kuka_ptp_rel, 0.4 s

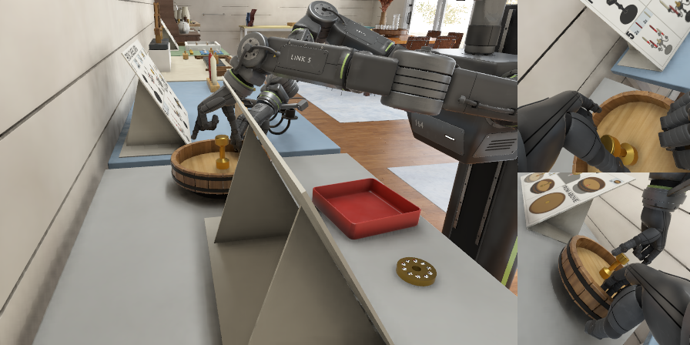R joints -56 145 43 108 43 -14 78, 578 -72 51, 24 20 -95, 74 60 31, 44, tips 13 11 105, 18 67 106, 4 67 105, -11 68 102, -23 70 92. L joints 102 9 -95 60 81 -62 37, 669 -19 109, 0 0 -100, -95 32 0, 60, tips 12 10 103, 13 -88 104, 5 -36 64, -8 -34 55, -18 -33 48. Torso joints 540. Base. Camera 759 753 366, -22 -89 -41, -97 23 1

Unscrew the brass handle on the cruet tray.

R: PTP_REL {A1 1.96, A2 0.65, A3 -1.22, A4 0.10, A5 1.56, A6 0.87, A7 -0.11}
R: GRIP(43.9)
L: PTP_REL {A1 0.03, A2 1.40, A3 0.83, A4 1.52, A5 -0.14, A6 0.92, A7 2.44}
L: GRIP(47.0)
L: SET_thumb({thumb_x -0.2, thumb_y -8.0, thumb_z 1.0})
L: SET_index({index_x 0.2, index_y 11.1, index_z 1.5})
L: SET_little({little_x 0.0, little_y 0.3, little_z 1.3})
